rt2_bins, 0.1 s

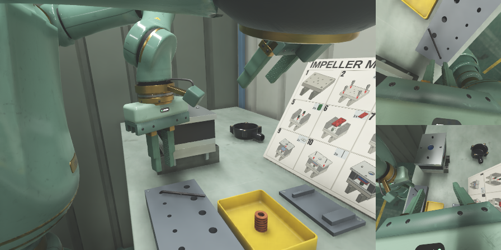R 510 -117 248, -23 67 -71, 95 32 0, 70. L 324 -77 101, 0 0 -100, -92 -39 0, 19. Base. Camera 265 -479 287, 26 92 -27, 95 -29 -7

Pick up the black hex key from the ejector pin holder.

0 128 128 128 128 128 128 93 128 128 125 128 128 139 211 128 128 128
